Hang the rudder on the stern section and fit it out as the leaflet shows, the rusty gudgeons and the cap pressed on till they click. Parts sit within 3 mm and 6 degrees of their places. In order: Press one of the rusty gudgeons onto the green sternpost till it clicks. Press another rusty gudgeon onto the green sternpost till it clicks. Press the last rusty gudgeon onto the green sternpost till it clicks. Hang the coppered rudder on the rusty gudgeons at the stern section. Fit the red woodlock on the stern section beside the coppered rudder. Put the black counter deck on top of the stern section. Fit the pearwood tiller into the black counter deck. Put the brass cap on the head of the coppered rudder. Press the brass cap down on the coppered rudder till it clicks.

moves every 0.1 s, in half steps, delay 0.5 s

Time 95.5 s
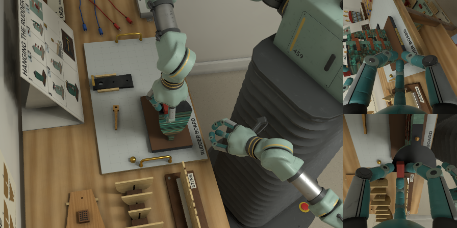C555 R523755432497599517595508469026t500479647i518511646m482511646e515677492 L563780432445555563579560516009t500512646i511494647m489494647e650763354

hold
hold
hold
hold
hold
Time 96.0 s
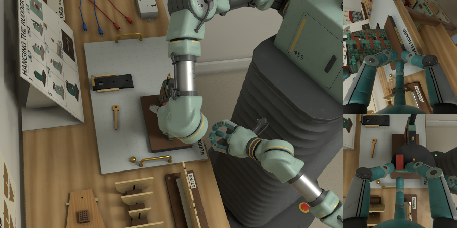C555 R524756428487575564592533480027t500479647i519511647m482511646e532676454 L563780431445555563579560516009t500512646i511494647m489494647e650763354

Re494512501
R502498502500498500500t500505500i497498500m503498500
Ri496498500
Rt500505500i496498500m503498500
Rt500504500i496497500m504498500
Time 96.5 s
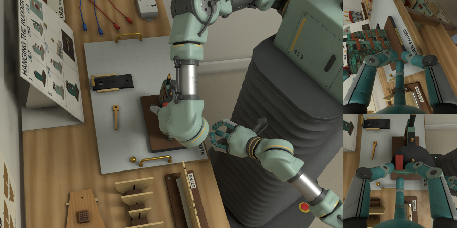C555 R524756429487574566592534481027t500479647i519511647m482511646e534676451 L563780431445555563579560516009t500512646i511494647m489494647e650763354

Rt500501500i499499500m501499500
Rt500504498i496497497m503498498
Ri495497497m504498498
Rt500505498i494496497m504498498
hold
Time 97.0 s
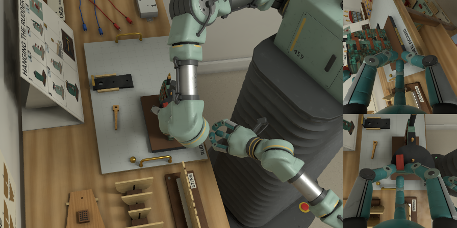C555 R524756429486574566592534482019t500484647i516509647m484509646e534677451 L563780431445555563579560516009t500512646i511494647m489494647e651763354

Ri496496498
hold
hold
R499478506496506501500
R496460511491516502500i497496498
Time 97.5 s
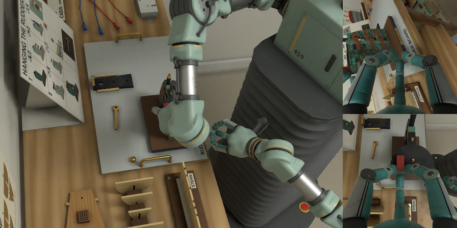C555 R524756429486574566592534482012t500486646i513509646m489506644e534677451 L563780431445555563579560516009t500512646i511494647m489494647e651763354

R487454526483538505500i498495499m499500501
R479464543475558505500
R471476555472576507500t500503499
R466484560473588505500e429520622
R466490558480594500500
R468492557485596495500
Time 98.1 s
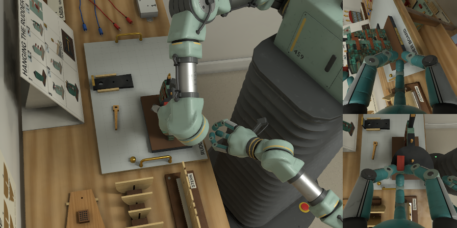C555 R524754429488575565592534478012t500486646i513509646m490506644e533675453 L563780431445555563579560516009t500512646i511494647m489494647e650763354

R470494557492596490500i497496498
R470498557498596487500
R470504557505594483500
R470510557513592478500
R474522550517584475500
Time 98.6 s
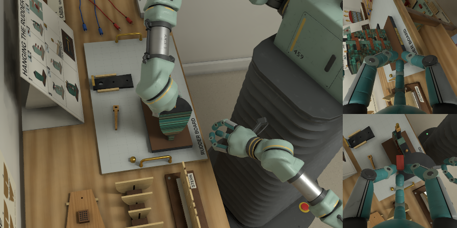C555 R519749438515586550566529431013t500486647i514508647m489506645e520675475 L563780431445555563579560516009t500512646i511494647m489494647e650763354

R480532539517572475500
R489526524514548482500
hold
hold
hold
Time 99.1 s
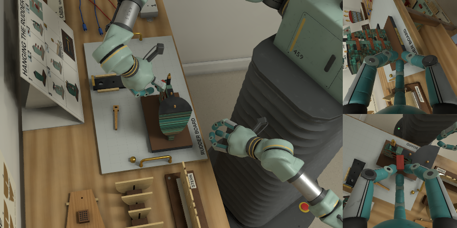C555 R513749449550583526509525404013t500486647i514508647m489506645e512684496 L563780431445555563579560516009t500512646i511494647m489494647e650763354

hold
hold
hold
R504498499
hold
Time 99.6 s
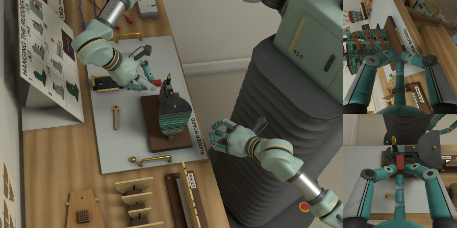C555 R510754453566574514481534408013t500486647i514508647m489506645e510691502 L563780432445555563579560516009t500512646i511494647m489494647e650763354

hold
R504498501
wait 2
R503520507498502498500
R502544513497502493500
R502570519498502489500
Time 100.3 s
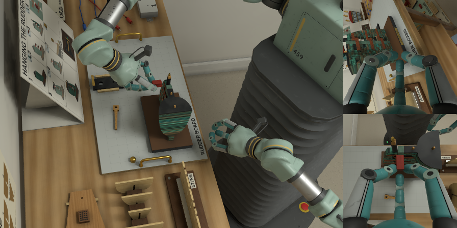C555 R510754453566574514481534408013t500486647i514508647m489506645e510691502 L563780431445555563579560516009t500512646i511494647m489494647e650763354

R502582521496502487500
R508572520498502489500
R513554517498502491500
R520530512
R523514509
R520500504
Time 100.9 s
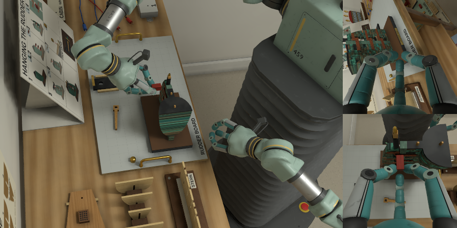C555 R510762455569572512481534408013t500486647i514508647m489506645e510695502 L563780432445555563579560516009t500512646i511494647m489494647e650763354

R512494502
hold
R502492500
hold
hold
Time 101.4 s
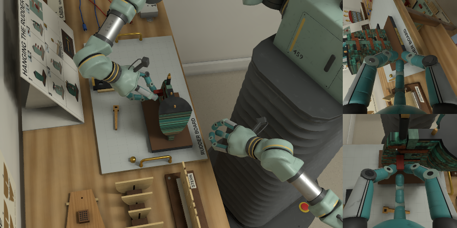C555 R513771458572568511482534408013t500486647i514508647m489506645e509703504 L563780432445555563579560516009t500512646i511494647m489494647e650763354

hold
R504496501
R506496501
hold
R508496502
